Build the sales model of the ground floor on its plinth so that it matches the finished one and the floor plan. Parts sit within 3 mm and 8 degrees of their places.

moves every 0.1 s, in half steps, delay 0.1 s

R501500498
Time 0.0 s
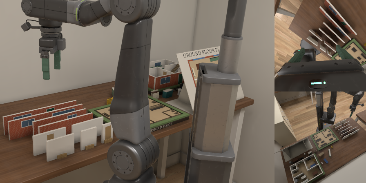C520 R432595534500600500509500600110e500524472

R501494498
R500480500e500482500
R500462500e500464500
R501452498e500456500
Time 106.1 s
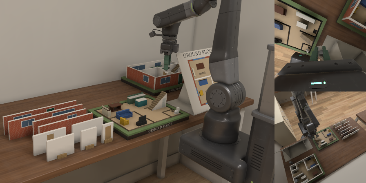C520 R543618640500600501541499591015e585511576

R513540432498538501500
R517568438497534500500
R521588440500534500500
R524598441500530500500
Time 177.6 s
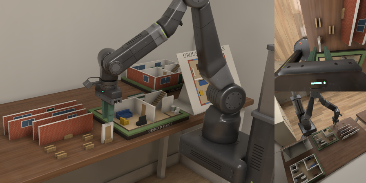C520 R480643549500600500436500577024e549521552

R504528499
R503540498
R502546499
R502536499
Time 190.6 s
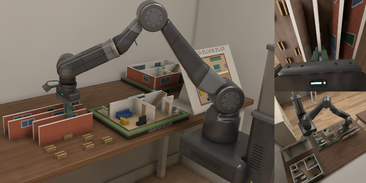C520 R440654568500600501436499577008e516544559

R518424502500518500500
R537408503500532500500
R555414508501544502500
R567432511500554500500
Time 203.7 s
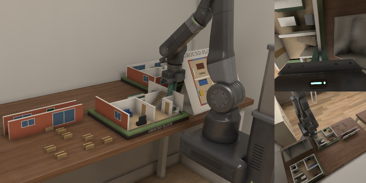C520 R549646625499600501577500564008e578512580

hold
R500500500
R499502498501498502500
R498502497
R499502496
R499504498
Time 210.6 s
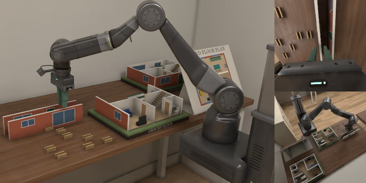C520 R432644578500600500436499577024e515545564

R508556501
R507546503
R504526502
R501512502
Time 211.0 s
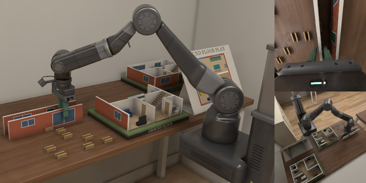C520 R433655578500600500436500577024e512549564

R503502500
hold
R503496500500500500476
hold
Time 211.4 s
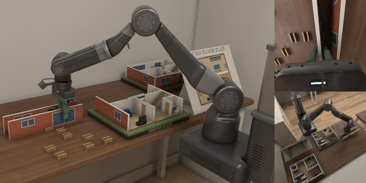C520 R433656578500600500436500577024e511549564

R503500500
hold
hold
hold
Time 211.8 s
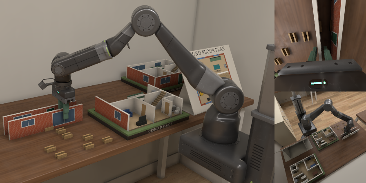C520 R433657579500600500436500577024e511550564

hold
hold
hold
hold
R502476499
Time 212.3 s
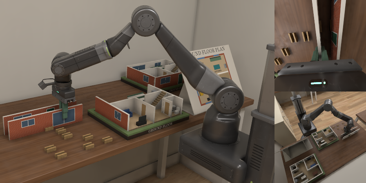C520 R433657579500600500436500577008e511550564

R503450500500502500500
R506422505500510500500
R513408511500518500500
R515412514500528503500
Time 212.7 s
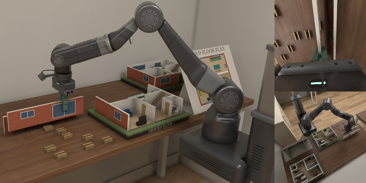C520 R434645579501600501440500580008e514546564

R520430518500536503500
R529456526500554500500
R536474533500574500500
R546486541500588500500
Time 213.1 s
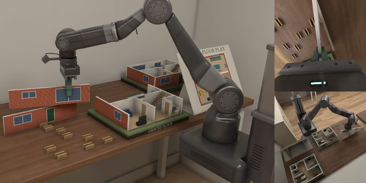C520 R438633584500600501471499596008e521539566

R551486544501594502500
R554486545501596502500
R553484543501596502500
R551484544501596502500
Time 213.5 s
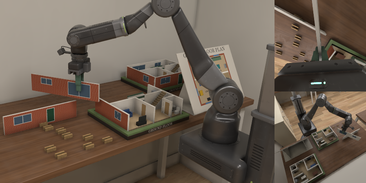C520 R449631593501600501540498592008e528533570

R551488547501596502500
R553490546501596502500
R553490546501598502500
R553490546501598502500
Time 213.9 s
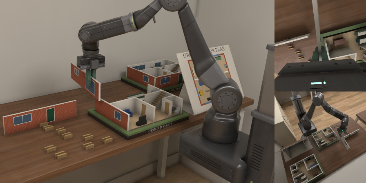C520 R460629603501600501591498542008e536528574

R553490546503596500500
R553490546503596500500
R553490546503596500500
R547492542503588500500
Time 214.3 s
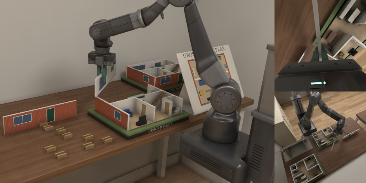C520 R472627615502600501592499462008e544523579

R540492535503578500500
R530504525503558500500
R523524518503538500500
R511554512502520499500
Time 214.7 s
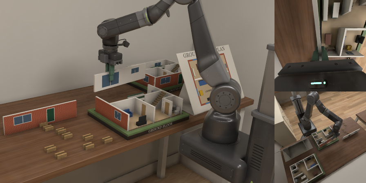C520 R478628620501600501568500427008e547522581

R505576507
R502576503
R506560501
R504536499
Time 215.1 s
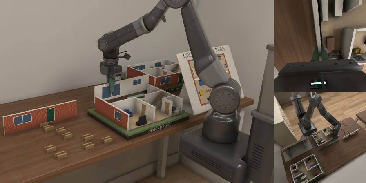C520 R478644622502600501564499423008e539527584

R503518498
R502506496
R502504496
hold
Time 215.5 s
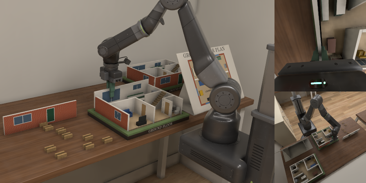C520 R479647621502600501564500423008e538528584

hold
hold
R503498498
R504500495502502499500
R505500494
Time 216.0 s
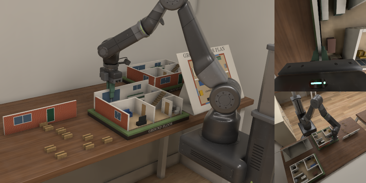C520 R479648621502600501564500423008e537528584

R505500497
R503502498
R503508498
R503510498
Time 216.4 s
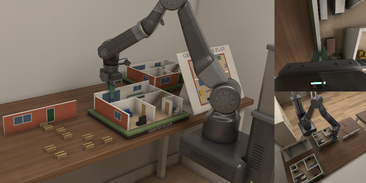C520 R479649620502600501564500423008e537528584

R502506499
R502502499
R503502500500500503500
R503502500
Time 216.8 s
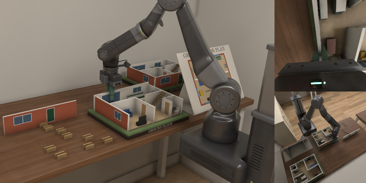C520 R479651620502600501564500423008e536529584

R503504500498500501500
R503504500
hold
hold
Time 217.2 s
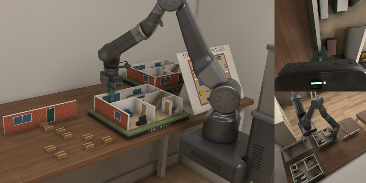C520 R479652620501600500564500423008e536529585

hold
hold
R502498499500500500514
R502498499500500500508
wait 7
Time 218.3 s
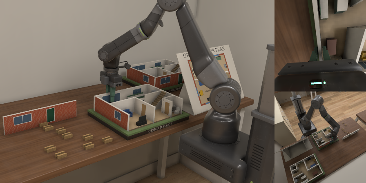C520 R479652620501600500564500423016e536529585

hold
R503478500
R506454501
R504432499501498502500
R500428500500492500500
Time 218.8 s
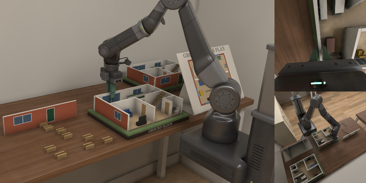C520 R479646620501600500564500423016e538528584

R488444494500476500500
R475466486500456500508
R459482473500430500500
R448490466500412500500
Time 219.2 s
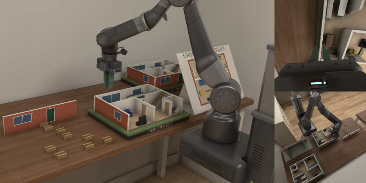C520 R473635617500600500585500448016e542525581

R442494460500404500500
R439494460500400500500
R440496461500400500500
R443498462500400500500
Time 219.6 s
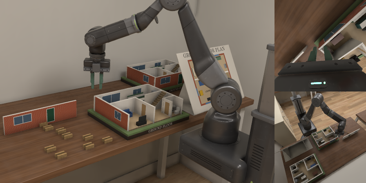C520 R462634610500600501600500509024e536528578

R446502465500400500500
R446506470500400500500
R445508471498400501500
R442508468498400501500
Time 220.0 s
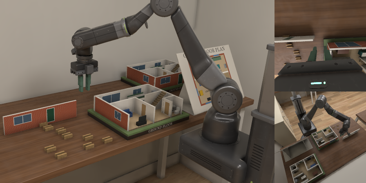C520 R448636602500600501560499580024e526535575

R441510466500400500500
R441512466500400500500
R441514466500402500500
R443516465500404500500
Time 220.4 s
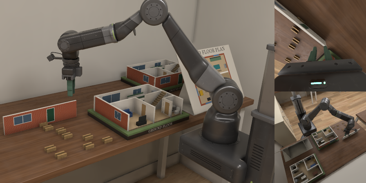C520 R436638595500600500500500600024e519541573

R450518467500414500500
R459516473498428501500
R473510483500450503500
R486504490501470502500
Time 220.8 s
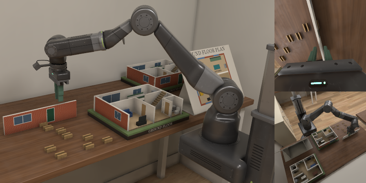C520 R426642589500600500444500583024e511550570

R495500493500486500500
hold
hold
R503498500
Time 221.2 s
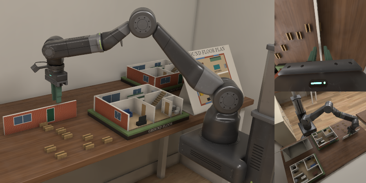C520 R424643588500600500437500577024e509552569

R503500500
R503516500
R504534499501498502500
R504550499
R504554502
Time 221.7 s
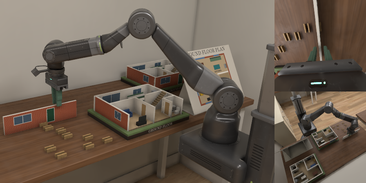C520 R425649588500600501436499577024e508554569

R502546503
R502528503
R503510500
hold
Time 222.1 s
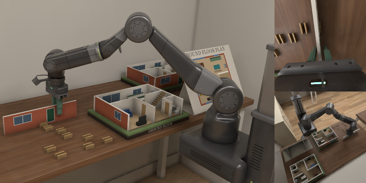C520 R425657588500600501436499577024e506557569

hold
R503498500500500500476
hold
hold
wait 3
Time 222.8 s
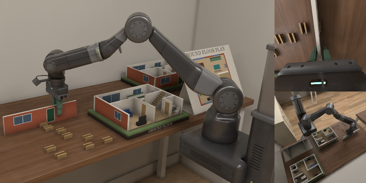C520 R425657589500600501436499577010e506557569

hold
hold
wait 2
R503476500
R507452500
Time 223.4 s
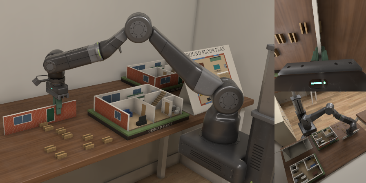C520 R425657588500600500436500577008e506557569

R522426499
R543416501498500501500
R565410505
R579414507
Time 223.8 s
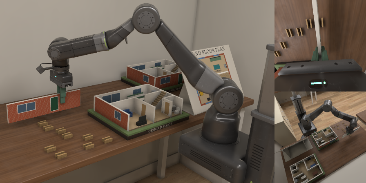C520 R431642589500600500436500577008e512548569

R585432505
R590454505
R605476506
R623490508498500501500
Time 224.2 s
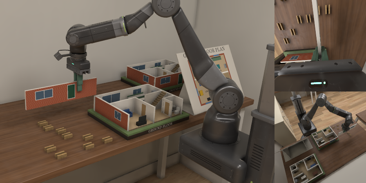C520 R449629590500600500436500577008e528533569

R630496506
R626494504
R624494505
R625496506
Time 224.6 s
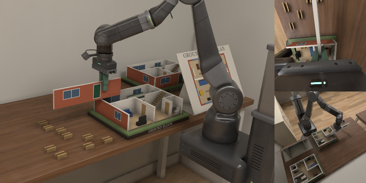C520 R476629591499600500436499577008e548521570

R626498508
R623498508
R621492504
R622488502
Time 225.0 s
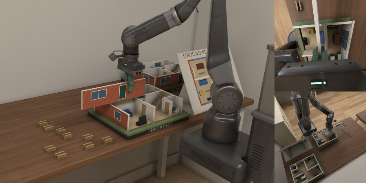C520 R502629593499600500436500577008e569513569

R624490502498500501500
R625494506
R619498508
R609502508
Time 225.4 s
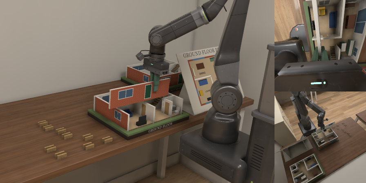C520 R532627594498600499436499577008e598510565

R583510507
R558522505
R530548503
R510568503
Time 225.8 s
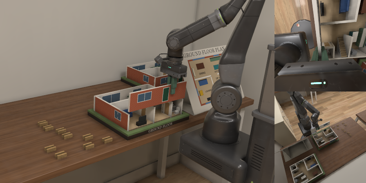C520 R546633595498600499436500577008e605511564

R501572502
R499560498
R499540498
R500520500
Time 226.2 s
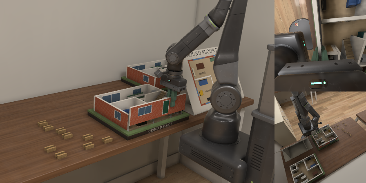C520 R546645595499600499436500577008e591510567

R501510502
R501506502
hold
hold
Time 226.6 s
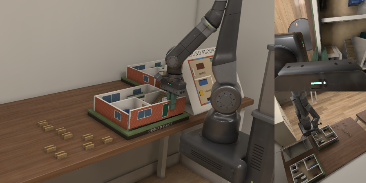C520 R546648595499600499436500577008e586510568

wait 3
R497500500
hold
R500500500498502501500
hold
hold
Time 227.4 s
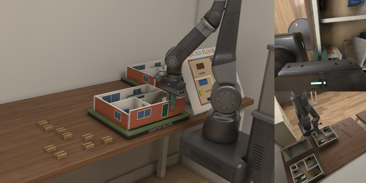C520 R545648595499600499436500577008e586510568

R500498500
R498498504
R497500507500498503500
hold
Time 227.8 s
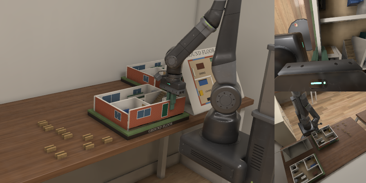C520 R545648596498600499436500577008e585510569

R500502503
R498504501
R497508500
R500508500
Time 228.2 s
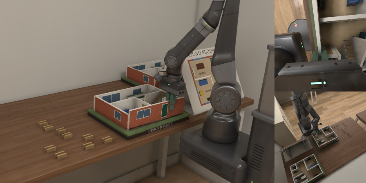C520 R545649596498600499436499577008e584511569

R503506500
R501504502500500500500
R500504500
R499506498502500499500
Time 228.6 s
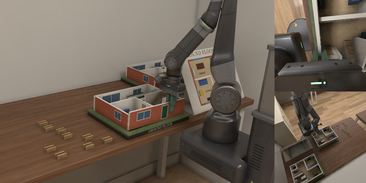C520 R545651596498600499436500577008e582511570

R499506498
hold
hold
hold
R499500498500500497514
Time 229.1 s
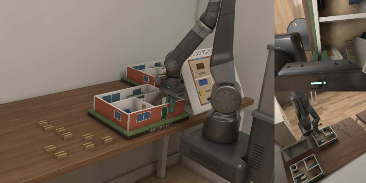C520 R545652596499600500436499577008e580511570

R498500501500500497508
hold
R499500498500500500500
hold
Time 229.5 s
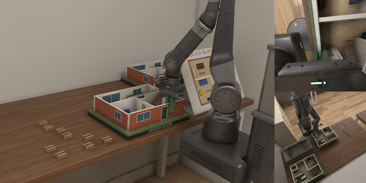C520 R545652596499600500436500577021e579511570

R501500502
R501500502
hold
hold
R502482499
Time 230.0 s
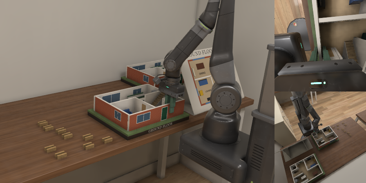C520 R545652596499600500436500577016e579511570

R502460499
R502434503
R500414507500500500540
R490400514500500500540
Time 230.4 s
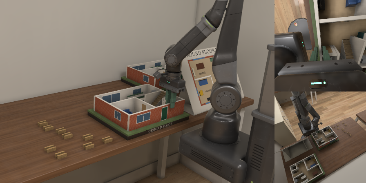C520 R545644596499600500436500577016e591510567

R482398520500500500540
R477412524502500499540
R479432522500500497530
R484456516
